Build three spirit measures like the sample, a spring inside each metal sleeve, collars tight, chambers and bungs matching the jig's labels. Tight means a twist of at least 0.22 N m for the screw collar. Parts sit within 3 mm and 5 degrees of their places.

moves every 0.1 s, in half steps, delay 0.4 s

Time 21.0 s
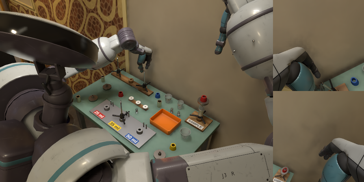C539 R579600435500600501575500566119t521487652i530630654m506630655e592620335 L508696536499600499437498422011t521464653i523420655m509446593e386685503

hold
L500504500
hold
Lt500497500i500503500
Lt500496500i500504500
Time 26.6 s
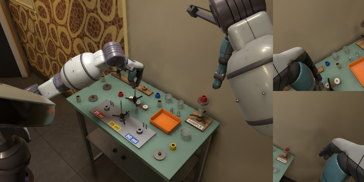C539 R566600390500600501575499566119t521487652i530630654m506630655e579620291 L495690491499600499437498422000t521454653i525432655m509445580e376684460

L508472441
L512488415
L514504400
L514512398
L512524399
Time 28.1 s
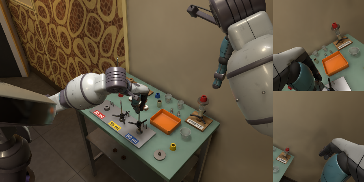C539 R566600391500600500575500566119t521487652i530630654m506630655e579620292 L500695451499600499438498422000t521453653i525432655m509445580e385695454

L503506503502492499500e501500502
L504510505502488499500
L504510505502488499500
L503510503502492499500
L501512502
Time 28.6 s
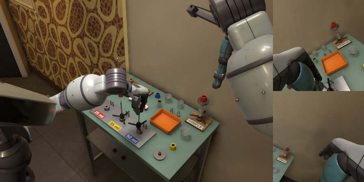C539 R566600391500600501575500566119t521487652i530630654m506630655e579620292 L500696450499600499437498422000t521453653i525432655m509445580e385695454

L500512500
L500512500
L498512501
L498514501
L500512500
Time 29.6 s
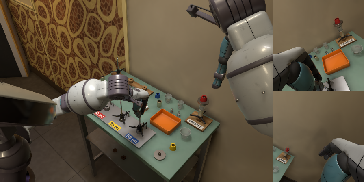C539 R566600391500600501575500566119t521487652i530630654m506630655e580620292 L501702451500600500444500417000t521453653i525432655m509445580e384697452

L500504500t500499500i500501500
L500502500t500501500i500499500
hold
Lt500501500i500499500
Lt500501500i500499500
Lt500504500i499496500
L500494500t501507500i499492500m500501504
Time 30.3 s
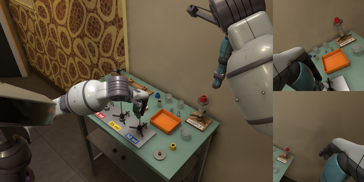C539 R566600391500600501575500566119t521487652i530630654m506630655e579620292 L501703451500600500444500417000t521454653i525432656m509445580e384698452

L500472500t501509500i499490500m500500503
L500444503t500505500m500501508
L495420519m500500506
L489410540m500500504e502436540
L478420570m500500503e470416548
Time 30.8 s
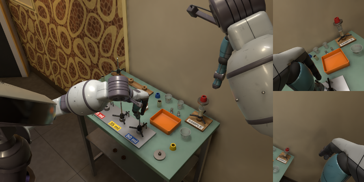C539 R566600391500600501575500566119t521487652i530630654m506630655e580620292 L500702451500600500444500417004t521460653i524426655m509446582e384698452

L470440592500502500500m500500503e451426538
L464462605e445452522
L467470610499502498500m500500503
L467478613499502498500
L465486612500502500500
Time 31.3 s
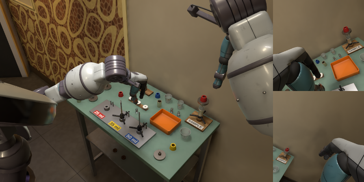C539 R566600391500600501575500566119t521487652i530630654m506630655e579619291 L498683461500600500444500417010t521464653i523420655m509446589e385686459

L464490613500502500500
L465494612
L465496615502502499500
L467500613
L465502615502502499500e490492500
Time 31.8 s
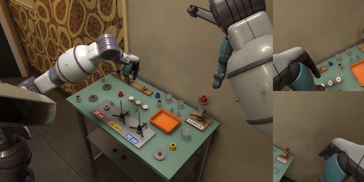C539 R566600391500600501575500566119t521487652i530630654m506630655e579620292 L490677489499600499442499419010t521464653i523420655m509446593e373676463

L465504612
L465508612
L465510612503502500500
L467512610
L468514612502502499500
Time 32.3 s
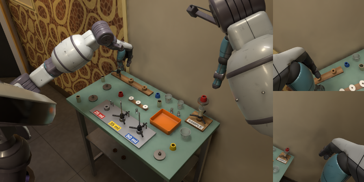C539 R566600391500600501575500566119t521487652i530630654m506630655e579620292 L481677518500600498440499420010t521464653i523420655m509446593e368672464

L468518612500502500500
L467520610
L468524609503502500500
L470530605
L474534591
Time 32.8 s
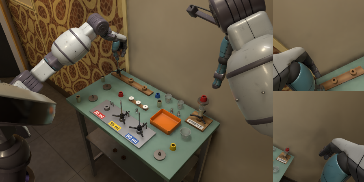C539 R566600391500600501575500566119t521487652i530630654m506630655e579620292 L473679546500600498439498421010t521464653i523420655m509446593e371669466

L479534572503500500500
L487532547
L493528526
L499518511
hold
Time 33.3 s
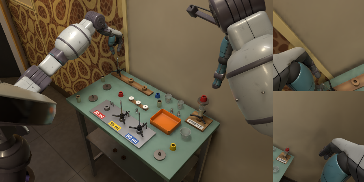C539 R566600391500600500575500566119t521487652i530630654m506630655e579620292 L465686572500600497438498422010t521464653i523420655m509446593e381664469

hold
hold
L507512496500502500500
L514526491
L514540491
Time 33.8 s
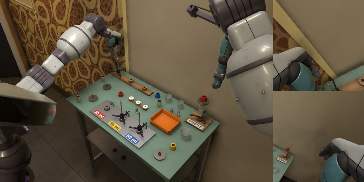C539 R566600391500600501575500566119t521487652i530630654m506630655e579620292 L464691578500600498438499422010t521464653i523420655m509446593e385664469

L509544495
L504542499
L500536500
L498524501
L499516498
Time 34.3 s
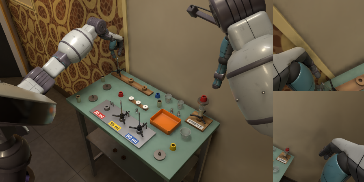C539 R566600391500600501575500566119t521487652i530630654m506630655e579620292 L466696576500600499437499422010t521464653i523420655m509446593e385666468

L500508500
hold
hold
Lt500498500i500504500
Lt500495500i500507500
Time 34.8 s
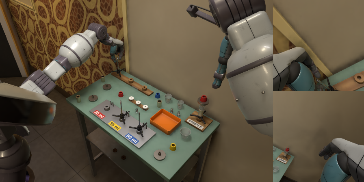C539 R566600391500600501575500566119t521487652i530630654m506630655e579620292 L466703576500600498437499422010t521464653i523420655m509446593e385670467

hold
Lt500495500i501507500
Lt500496500i501507500
Lt500496500i501507500
Lt500495500i501506499
Lt500495500
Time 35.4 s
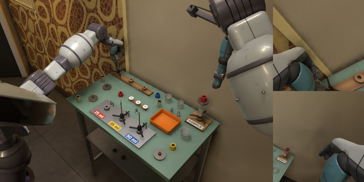C539 R566600391500600501575500566119t521487652i530630654m506630655e579620292 L466704576500600499437499422004t521460653i524426656m509446593e385670467

Lt501497499i501505499
Lt501494497i501509497m500500497
Lm500501496
Lt500492498i501509497
Lt501492498i501507498m500500496
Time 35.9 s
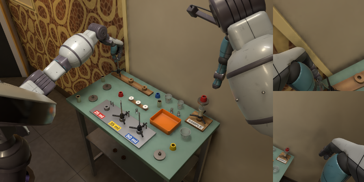C539 R566600391500600501575500566119t521487652i530630654m506630655e579620292 L466704576500600499437499422000t521455654i525433656m509446593e385670467

Lm500500496
hold
Lm500500496
L502486499
L500462497m500500496
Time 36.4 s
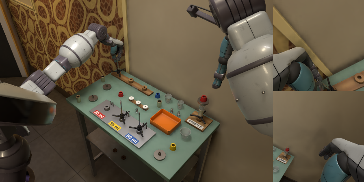C539 R566600391500600501575500566119t521487652i530630654m506630655e579620292 L466704576500600499437499422000t521455653i525434655m509447588e385670467

L498444478e475482505
L491442445m500499498
L487454418
L484468402
L484482396m500499499
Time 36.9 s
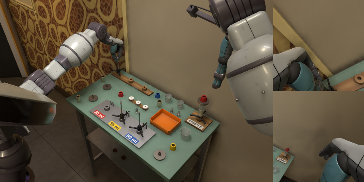C539 R566600391500600500575500566119t521487652i530630654m506630655e579620292 L466701576500600499437499422000t521455653i525434655m509446582e385669467

L487490394
L487494394
L487496394
L485500393
L485502393
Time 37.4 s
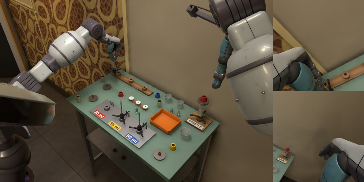C539 R566600391500600501575500566119t521487652i530630654m506630655e579620292 L463690557500600500437500422000t521455653i525434655m509445580e366670464

L485504393
L487506394
L487510394
L487516394498500501500e438466478
L488518404
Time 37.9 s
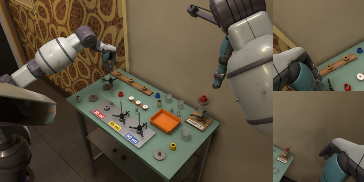C539 R566600391500600501575500566119t521487652i530630654m506630655e579620292 L459689530500600500437500422000t521455653i525434655m509445580e347669458

L489518418
L492520440
L495522460
L498518478
L499510493
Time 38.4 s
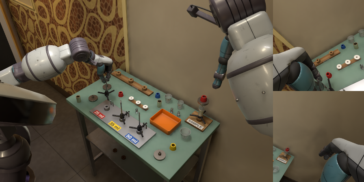C539 R566600391500600501575500566119t521487652i530630654m506630655e579620292 L456692504499600500438500422000t521455653i525434655m509445580e331662453

L499502498
hold
hold
hold
L503504500502496496500
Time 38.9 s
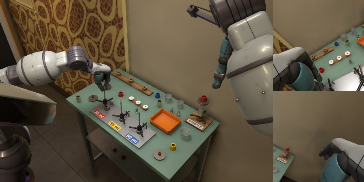C539 R566600391500600501575500566119t521487652i530630654m506630655e579620292 L454696494499600499437499422000t521455653i525434655m509445580e326660451

L504508502504490492500
L504512502
L501512502
L500512500
L498512501
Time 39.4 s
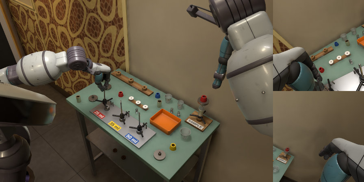C539 R566600391500600501575500566119t521487652i530630654m506630655e579620292 L454696494500600499438499421000t521455653i525434655m509445580e326660450

L500512500
L500512500
L500514500
L500514500
L500512500
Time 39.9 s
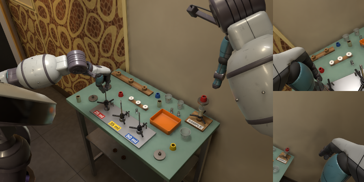C539 R566600391500600501575500566119t521487652i530630654m506630655e579620292 L455699495503600500441502419000t521455653i525434655m509445580e325662449

L500510500
L500508500
hold
hold
hold
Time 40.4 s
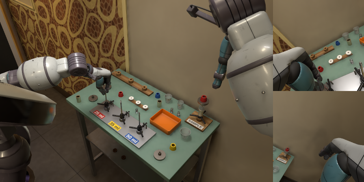C539 R566600391500600501575500566119t521487652i530630654m506630655e579620292 L455703495503600500441502419000t521455653i525434655m509445580e325663449

Lt502495499i501504499m500500501
Lt501508502i499487503m499502514
Lt500527504i501464503m498493545
Lt498544502i506450501m499451569
Lt500547498i508450496m500433559
Lt501534495m502434528
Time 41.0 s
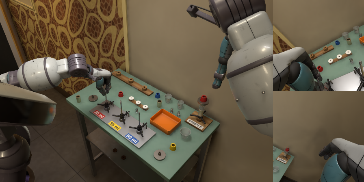C539 R566600391500600501575500566119t521487652i530630654m506630655e579620292 L455703495503600500441502419000t521455653i525433656m509445580e325663449

Lt501519496i504483496
Lm501484499
hold
hold
L485484507500502500500
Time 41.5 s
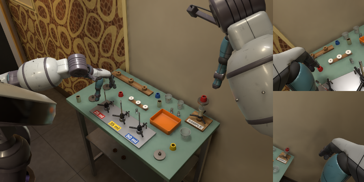C539 R566600391500600501575500566119t521487652i530630654m506630655e579620292 L455704495503600500441502419110t522509653i532378656m508379655e325663449

L469470513500504500500t500496501i501502500m500502500
L456472519500506500500t500495501i500501500m500501500e462470482
L451490520500506500500t500492502i500502500m500502500e472526469
L447504523498506501500t500499501i500496499e481570458
L435510531498508501500t500496500i501498498m500504500e478572451
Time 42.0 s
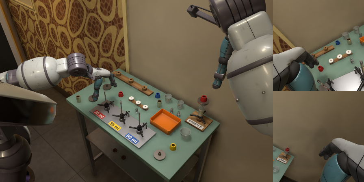C539 R566600391500600500575500566119t521487652i530630654m506630655e579620291 L453702496503600500440502420119t521514652i533372654m509370654e325662449

L421516537498510501500t500494500i501501499m500507500e472558448
L413526539498512504500t500490500i500507499m500509500e468544449
L411528540500512503500t500492500i500509500m500510500e473536452
L413534539500512503500i500510500m500511500
L414542537498512504500t500498498i500510500m500511500
